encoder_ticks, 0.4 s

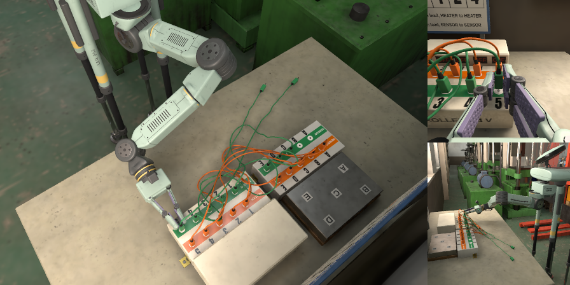R joints -19 107 112 117 -18 -88 63, 822 -239 96, 98 0 -21, 0 -100 0, 13. Torso joints 619. Base. Camera 1114 -345 1009, -41 32 -86, 60 80 1
1828,3261,3324,3382,1845,1051,2764,13,619,0,0,2048

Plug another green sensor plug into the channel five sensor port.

1830,3254,3330,3380,1849,1053,2762,0,619,0,0,2048
